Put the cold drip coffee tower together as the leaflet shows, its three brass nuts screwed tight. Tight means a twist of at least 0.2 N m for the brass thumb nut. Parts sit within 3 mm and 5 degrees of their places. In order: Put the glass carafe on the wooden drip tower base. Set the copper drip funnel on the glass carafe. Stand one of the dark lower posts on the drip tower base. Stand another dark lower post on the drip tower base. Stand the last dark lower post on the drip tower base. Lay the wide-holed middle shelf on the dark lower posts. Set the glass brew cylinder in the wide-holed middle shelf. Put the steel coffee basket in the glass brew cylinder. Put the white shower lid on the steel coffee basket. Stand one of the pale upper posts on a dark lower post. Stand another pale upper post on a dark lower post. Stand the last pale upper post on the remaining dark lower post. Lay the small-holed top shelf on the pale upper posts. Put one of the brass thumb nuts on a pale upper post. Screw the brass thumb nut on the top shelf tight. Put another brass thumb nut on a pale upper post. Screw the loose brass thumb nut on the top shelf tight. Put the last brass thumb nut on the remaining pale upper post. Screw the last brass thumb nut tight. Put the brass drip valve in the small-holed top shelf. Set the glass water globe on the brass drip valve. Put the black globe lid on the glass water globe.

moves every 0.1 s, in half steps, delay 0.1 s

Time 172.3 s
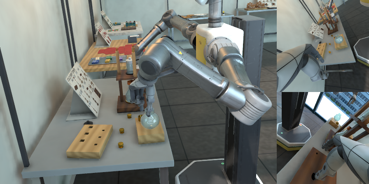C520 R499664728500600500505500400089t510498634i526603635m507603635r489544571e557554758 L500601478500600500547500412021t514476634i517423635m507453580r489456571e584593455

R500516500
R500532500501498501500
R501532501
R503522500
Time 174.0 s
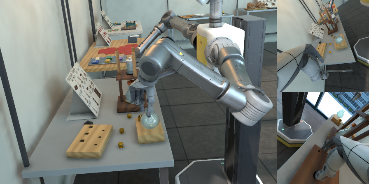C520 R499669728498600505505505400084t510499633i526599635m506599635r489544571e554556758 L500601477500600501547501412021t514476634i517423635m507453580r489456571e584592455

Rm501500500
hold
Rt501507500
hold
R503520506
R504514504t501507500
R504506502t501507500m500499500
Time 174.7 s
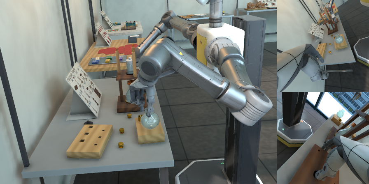C520 R499669729498600505505505400084t511501633i526601635m507601635r489544571e555556758 L500601477500600500547501412021t514476634i517423635m507453580r489456571e584592455

R504496502m500499500
R504482502t501507500
R503466500t501506501i500499500e508484500
R504464499t501506501e504482499
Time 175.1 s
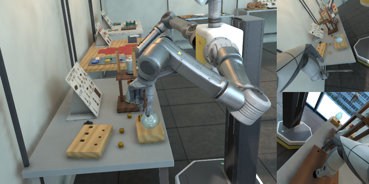C520 R499667729499600501506501400076t512508633i526599635m507600635r489544571e556556758 L499601478500600500547500412021t514476634i517423635m507453580r489456571e584593455

R504472499
R501486499t501503500
Rt500503500
hold
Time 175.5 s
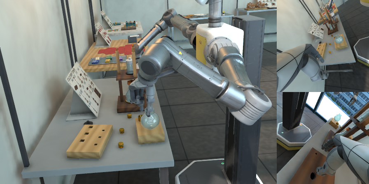C520 R499662729499600501506501400070t512514634i526599635m507600635r489544571e557553758 L500601478500600500547500412021t514476634i517423635m507453580r489456571e584592455

Rt500503500
hold
Rt500502500
Rt500502500
Rt500502500
Rt500502500
Rt500502500
Rt500502500
hold
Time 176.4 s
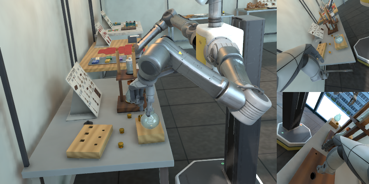C520 R499662729500600500506500400064t513519634i526599635m507600635r489544571e557553758 L500601478500600500547500412021t514476634i517423635m507453580r489456571e584592455

Rt500502500
hold
hold
Rt500502500
hold
hold
Rt500502500
hold
hold
Rt500502500
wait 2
Rt500502500
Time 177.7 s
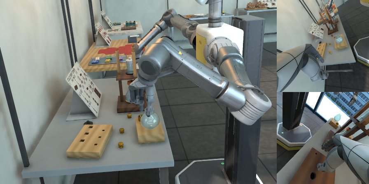C520 R499662729500600500506500400058t514526634i526599635m507600635r489544571e557553758 L500601478500600500547500412021t514476634i517423635m507453580r489456571e584592455

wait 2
Rt500502500
hold
Rt500502500
Rt500502500
Rt500502500
Rt500502500
Rt500502500
hold
Rt500502500
hold
Rt500502500
Rt500502500
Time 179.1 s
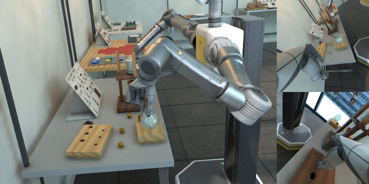C520 R499662729500600500506500400052t515532634i526599635m507600635r489544571e557553758 L500601478500600500547500412021t514476634i517423635m507453580r489456571e584592455

hold
hold
Rt500501500
hold
hold
Rt500501500
hold
Rt500502500
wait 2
Rt500502500
hold
Rt500502500
Rt500502500
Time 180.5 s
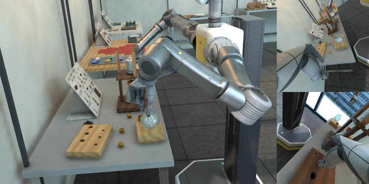C520 R499662729500600500506500400046t516538634i526599635m507600635r489544571e557553758 L500601478500600500547500412021t514476634i517423635m507453580r489456571e584592455

Rt500502500
Rt500502500
Rt500502500
Rt500502500
Rt500502500
Rt500502500
Rt500502500
Rt500502500
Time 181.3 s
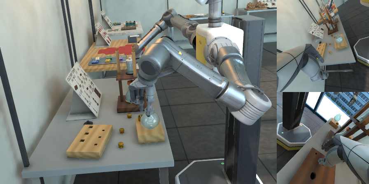C520 R499662729500600500506500400041t517542634i526599635m507600635r489544571e557553758 L500601478500600500547500412021t514476634i517423635m507453580r489456571e584592455

Rt500502500
Rt500502500
Rt500502500
Rt500505498i500495501m500496500
Rt502518492i499488500m499488499r500500497
Rt500501500i500497500m500497500r500499500
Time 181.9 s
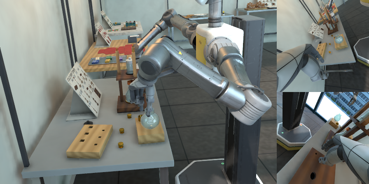C520 R499662729500600500506500400034t518547634i526597636m507598635r489544571e557553758 L500601478500600500547500412021t514476634i517423635m507453580r489456571e584592455

Rt499495502i500498499m500498500r500500501
Ri500497500m500498501r500500502
Ri500495500m500495500
Ri500495500m500495500
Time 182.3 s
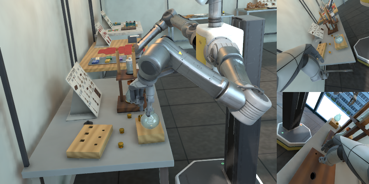C520 R499662729500600500506500400029t518546634i525590635m507592635r489544571e557553758 L500601478500600500547500412021t514476634i517423635m507453580r489456571e584592455

Ri500495500m500495500
Ri500495500m500495500
Rt500501500i500495500m500495500
Ri500495500m500495500
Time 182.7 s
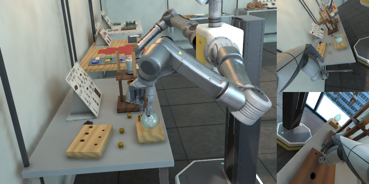C520 R499662729500600500506500400023t518546634i525584635m507586635r489544571e557553758 L500601478500600500547500412021t514476634i517423635m507453580r489456571e584592455

Rt500498500i500495500m500495500
Ri500495500m500495500
Ri500495500m500495500
Rt500497500i500495500m500495500
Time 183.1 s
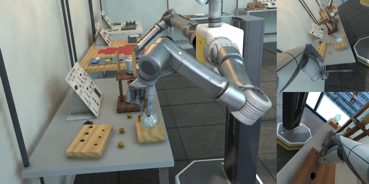C520 R499662729500600500506500400018t518544634i525578635m507579635r489544571e557553758 L500601478500600500547500412021t514476634i517423635m507453580r489456571e584592455

Ri500495500m500495500
Rt500498500i500495500m500495500
Rt500498500i500495500m500495500
Rt500498500i500495500m500495500
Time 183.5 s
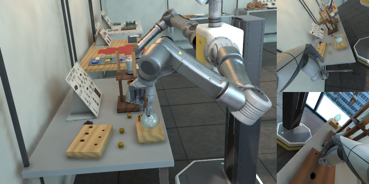C520 R499662729500600500506500400014t517542634i525572635m507573635r489544571e557553758 L500601478500600500547500412021t514476634i517423635m507453580r489456571e584592455

Ri500495500m500495500
Rt500498500i500495500m500495500
Ri500495500m500495500
Rt500498500i500495500m500495500
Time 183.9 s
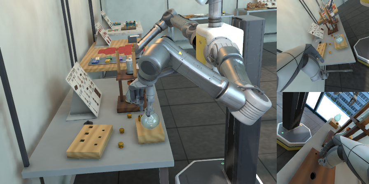C520 R499662729500600500506500400010t517540634i525565635m507567635r489544571e557553758 L500601478500600500547500412021t514476634i517423635m507453580r489456571e584592455

Ri500495500m500495500
Ri500495500m500495500
Rt500499500i500494500m500495500
Ri500495500m500495500
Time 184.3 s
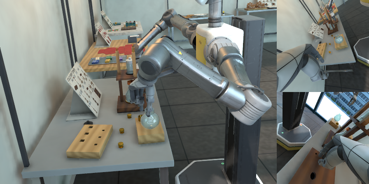C520 R499662729500600500506500400006t517538634i525559636m507561635r489544571e557553758 L500601478500600500547500412021t514476634i517423635m507453580r489456571e584592455

Rm500495500
Rt501513496i499494497m500494497r500500498e499508501
Rt500502501i500499500m500498500r500499500e508516506
Rt500502501r500500501e517524509
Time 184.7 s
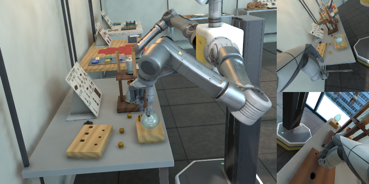C520 R499662729500600500506500400000t517543633i525553635m507554634r489544570e558553759 L500601478500600500547500412021t514476634i517423635m507453580r489456571e584592455

Rt500501501r500500501e517526509
Rt501504500e517528509
Rt501509497i499495498m500496498r500500499e515524507
Rt502521491i497489495m499490494r500500497e514522506
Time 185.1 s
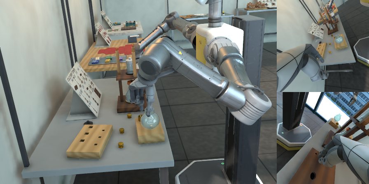C520 R499662729500600500506501400000t517543634i526555636m507555636r489543571e562558761 L500601478500600500547500412021t514476634i517423635m507453580r489456571e584592455

Rt504532484i495483492m498484491r500500497e511526506
Rt504531484i495484492m498486491r500500497e515532507
Rt503530484r500500497e518534508
Rt503526485m499493495r500500497e517532506
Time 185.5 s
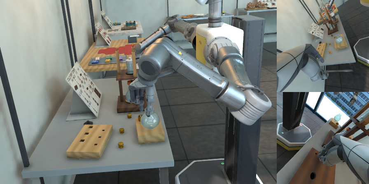C520 R499662729500600500506500400000t519551632i529554635m506544629r489543568e565564762 L500601478500600500547500412021t514476634i517423635m507453580r489456571e584592455

Rt502524487m500497499r500500497e515534505
Rt502523487r500501497e517542506
Rt502522487r500501497e520544506
Rt502522488i492484493r500501497e520550503 Le496498501
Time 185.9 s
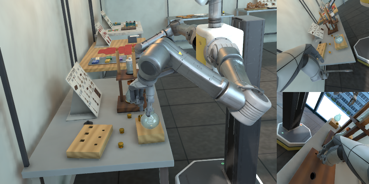C520 R499662729500600500506500400000t519554631i530554635m505541628r489544564e570571763 L500601478500600500547500412021t514476634i517423635m507453580r489456571e584593455

Rt502522488e524560502
Rt502522488i492483492r500501498e521564499
Rt502522487i494479490r500501499e516562496
Rt502521488i494480491m500500499r500502499
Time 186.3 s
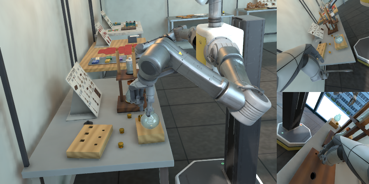C520 R499662729500600500506500400000t519554631i529557636m505541628r489545561e575582764 L500601478500600500547500412021t514476634i517423635m507453580r489456571e584593456

Rt502521488m500499499
Rt502521487 L503500500
Rt502522487i498476489
Rt502523487
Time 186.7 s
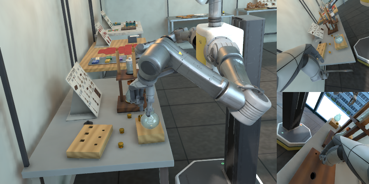C520 R499662729500600500506500400000t519553631i521561637m505540627r489547560e576586763 L500601478500600500547500412021t514476634i517423635m507453580r489456571e584593456

R493496493500512500500t501516491i499480492m500504502
R479494481500532500500t496488503i500507501m501527509r500498504
R463490472500548500500t492461506i500535501m501551509r500497507
R449488466500558500500t492453505i500542499m501552506r500499506
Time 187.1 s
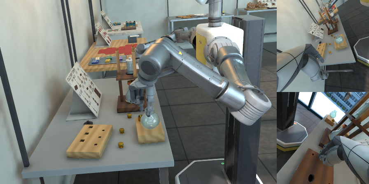C520 R496661726500600501490501400000t519551631i526562637m506554633r489545563e576586764 L500601478500600500547500412021t514476634i517423635m507453580r489456571e584593456

R443488472499564501500t493456500i500533498r500499506
R447488487500566503500i499516497m500517498r500499505
R453488503500566503500
R463490516500564503500
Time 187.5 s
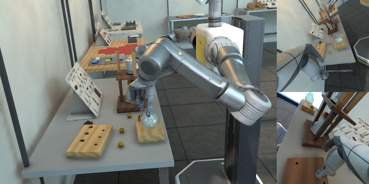C520 R484659722501600501446501416084t511501634i526602636m506601636r489543570e576584764 L500601478500600500547500412021t514476634i517423635m507453580r489456571e584593456

R472492526500560503500
R482494533500558503500
R493494537500556503500
R503492541500554503500
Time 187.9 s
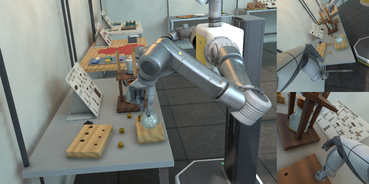C520 R478658728501600500415501448088t510499633i526603635m506603635r489543571e578581764 L500601478500600500547500412021t514476634i517423635m507453580r489456571e584593456

R514494541500552503500
R527498540501554501500
R530504535501546501500
R528514526501530501500
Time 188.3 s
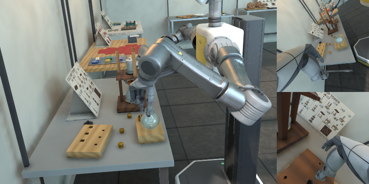C520 R482657736500600499401500484088t510499633i526603635m506603635r489543571e586581765 L500601478500600500547500412021t514476634i517423635m507453580r489456571e584593456

R519526518503516500500
R510536507
R504530502
R501514499500500500500
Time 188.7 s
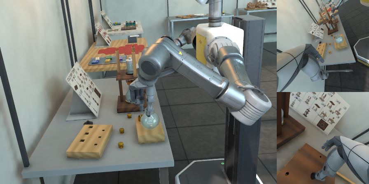C520 R485663739500600500400500494088t510499633i526603635m506603635r489543571e592588764 L500601478500600500547500412021t514476634i517423635m507453580r489456571e584593456

hold
R503498500
hold
R501508501
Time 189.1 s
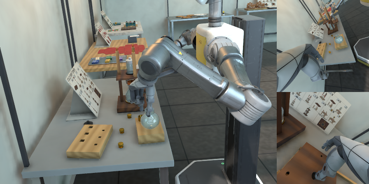C520 R485664739500600500400500495088t510499633i526603635m506603635r489543571e592590764 L500601478500600500547500412021t514476634i517423635m507453580r489456571e584593456

R501524501
R501530501
R501526501
R501516501500500503500
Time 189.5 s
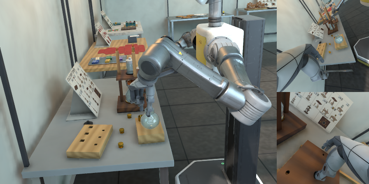C520 R485669739500600500400500494088t510499633i526603635m506603635r489543571e592594763 L500601478500600500547500412021t514476634i517423635m507453580r489456571e584593456

hold
hold
Rt500499501
Rt500498501
R503502500t501505500i500495500m500496500
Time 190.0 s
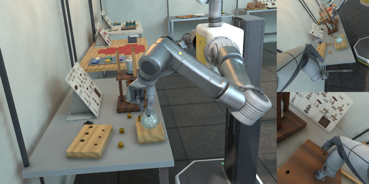C520 R484670739499600500400499494087t510500634i526603635m506603635r489543571e592596762 L500601478500600500547500412021t514476634i517423635m507453580r489456571e584593456

R503506500t501503500i500494500m500495500
Ri500494500m500495500
Rt500498500i500494500m500495500
Rt500505500i499496500m500498500
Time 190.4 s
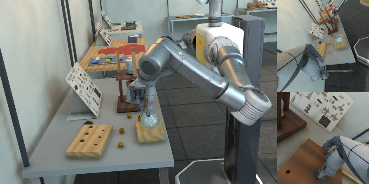C520 R485671739499600500400499494080t511502634i526598635m506599635r489543571e593597762 L500601478500600500547500412021t514476634i517423635m507453580r489456571e584593456

R503500500t501521500i499490501m500492500r500501498
Rt502536497i499485500m500487498r500500497
Rt502539496i499482500m500484498r500500497
R500500500t503539495i498480499m500482497r500500497
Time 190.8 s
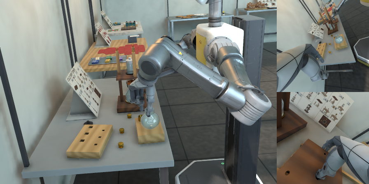C520 R485671739499600500400499494077t511504634i526596635m506597635r489544570e593597762 L500601478500600500547500412021t514476634i517423635m507453580r489456571e584593456

Rt502539495r500500497
Rt502539495i498480499r500500497
Rt502539495r500500497
R501498501t502539495r500501497
